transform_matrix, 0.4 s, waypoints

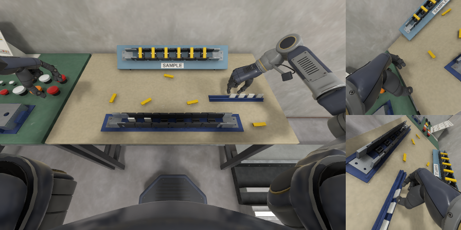R 524 -291 903, 0 0 -100, 0 100 0, 19, tips 15 23 124, 15 70 125, 7 44 74, -10 40 66, -21 39 59. L 433 436 1032, 0 0 -100, -98 17 0, 64, tips 15 -7 125, 24 -86 126, 6 -86 126, -10 -40 66, -21 -40 59. Base. Head 0 58. Camera 102 1 1371, 53 0 -85, 0 -100 0
right matrix: -1.000 0.000 0.001 0.524 0.000 1.000 0.004 -0.291 -0.001 0.004 -1.000 0.903; gripper: 0.019; thumb: 0.015 0.023 0.124; index: 0.015 0.070 0.125; middle: 0.007 0.044 0.074; ring: -0.010 0.040 0.066; little: -0.021 0.039 0.059
left matrix: -0.174 -0.985 -0.001 0.433 -0.985 0.174 0.002 0.436 -0.002 0.001 -1.000 1.032; gripper: 0.064; thumb: 0.015 -0.007 0.125; index: 0.024 -0.086 0.126; middle: 0.006 -0.086 0.126; ring: -0.010 -0.040 0.066; little: -0.021 -0.040 0.059
base: 0.000 0.000 0.000
head: 0.002 1.013

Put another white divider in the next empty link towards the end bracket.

right matrix: -1.000 0.000 0.001 0.525 0.000 1.000 0.004 -0.291 -0.001 0.004 -1.000 0.888; gripper: 0.018; thumb: 0.015 0.024 0.124; middle: 0.007 0.043 0.074; ring: -0.010 0.041 0.065
left matrix: -0.174 -0.985 -0.001 0.433 -0.985 0.174 0.001 0.436 -0.001 0.001 -1.000 1.032; thumb: 0.015 -0.008 0.125; index: 0.024 -0.087 0.126; middle: 0.006 -0.087 0.126
head: -0.001 1.010
